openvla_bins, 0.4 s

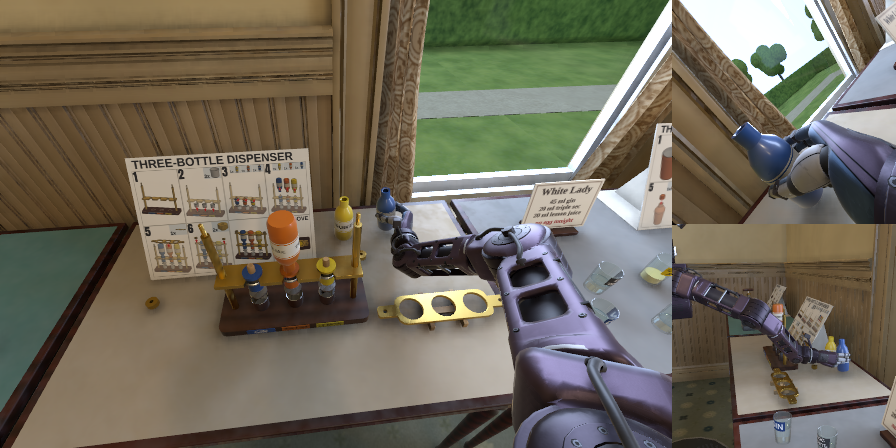R 135 -36 814, -60 -38 71, 79 -42 44, 45, tips 6 19 107, 21 75 108, 2 78 111, -8 34 55, -18 33 50. Base. Head -23 43. Camera 617, 0 -73 -68

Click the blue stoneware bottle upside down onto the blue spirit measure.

124 121 118 124 117 135 96 128 128 128 128 128 128 128 128 128 128 128 128 128 128 128 128 128 128 128 128
